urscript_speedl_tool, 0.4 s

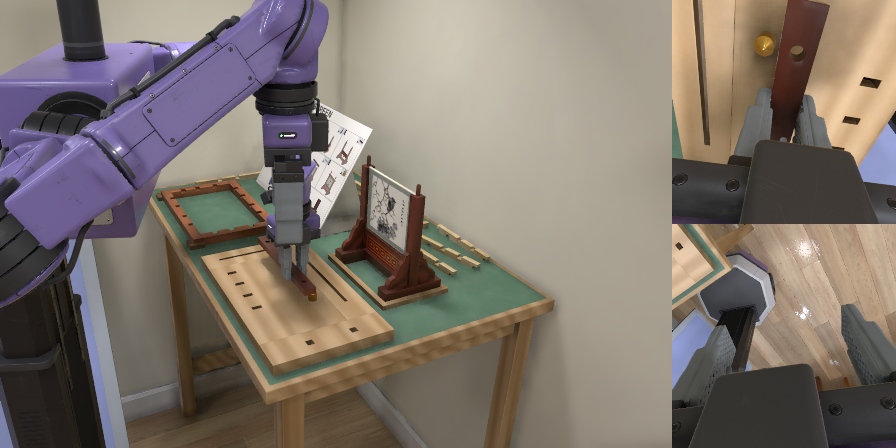R -51 287 638, 0 100 0, 13 0 -99, 94. L -70 601 1052, 0 100 0, -88 0 -47, 23. Base. Camera 653, 1 43 90, 100 -3 0

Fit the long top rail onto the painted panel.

speedl(in_tool([0.000, 0.000, 0.000, 0.00, 0.00, 0.00]), a=5) # right
rq_move(0) # right
speedl(in_tool([0.016, -0.161, -0.152, 0.00, 0.00, 0.00]), a=5) # left
rq_move(255) # left
set_base([0.000, 0.000, 0.000])
